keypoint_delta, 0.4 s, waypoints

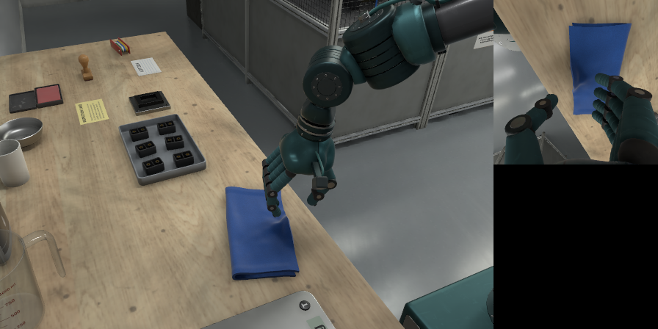R 86 536 612, -15 99 3, -98 -15 -9, 54, tips 0 -37 144, 35 35 147, 12 35 146, -12 35 147, -35 35 147. Camera 1531, 0 60 80, 100 0 0

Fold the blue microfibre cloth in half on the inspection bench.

R537468489477501506488491506t500500500i500500500m500500500r500500500l500500500
